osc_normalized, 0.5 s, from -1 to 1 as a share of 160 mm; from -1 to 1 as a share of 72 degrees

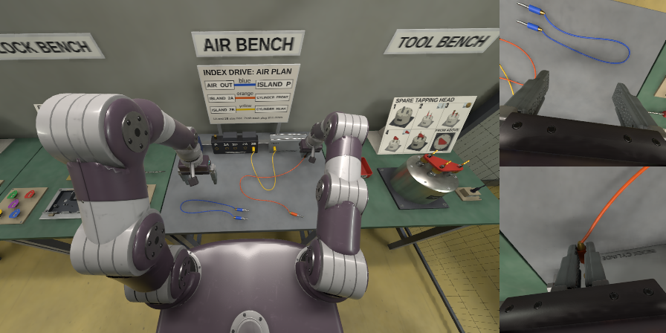R 607 -308 59, 26 0 -96, 0 100 0, 12. L 377 171 200, 0 0 -100, 0 100 0, 94. Base. Camera 16 -3 784, 58 -2 -81, -3 -100 0

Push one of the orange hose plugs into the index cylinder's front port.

[0.182, 0.007, -0.006, 0.001, 0.007, 0.000, 0.99, -0.003, 0.000, 0.001, 0.000, 0.000, 0.000, -1.00, 0.000, 0.000, 0.000]
